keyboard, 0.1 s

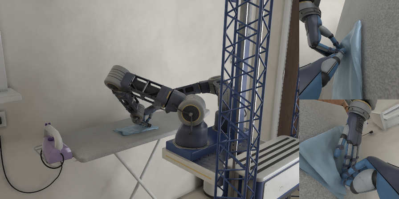R -32 603 1733, -25 96 13, -88 -17 -43, 0, tips 12 36 103, 18 44 105, 3 45 105, -11 40 102. L -80 634 1641, -25 96 16, -23 10 -97, 25, tips 47 -87 62, 22 -121 81, 4 -129 85, -15 -121 82. Camera 1498, 0 25 97, 100 0 0

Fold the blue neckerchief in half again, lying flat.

R> f1 k2 j1 L> x1
